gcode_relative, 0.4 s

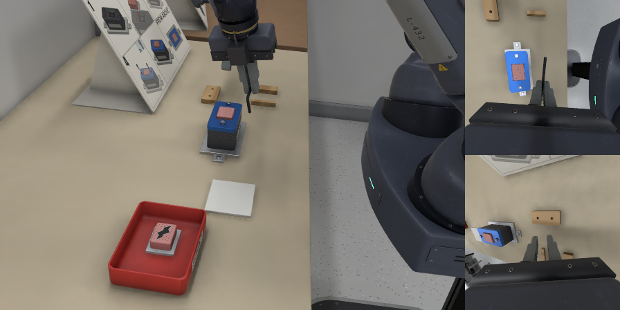R 488 -300 77, 0 42 -91, 0 -91 -42, 18. L 414 -61 139, -21 -21 -95, -97 16 18, 4. Base. Camera 376 770 521, 6 -84 -54, -99 -12 6

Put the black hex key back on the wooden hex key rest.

T1 G91 G1 X-4.5 Y11.9 Z11.6 A2.6 B0.2 C0.0 S17.9
T2 G91 G1 X-6.5 Y1.2 Z5.0 A-2.4 B6.9 C14.1 S0.0
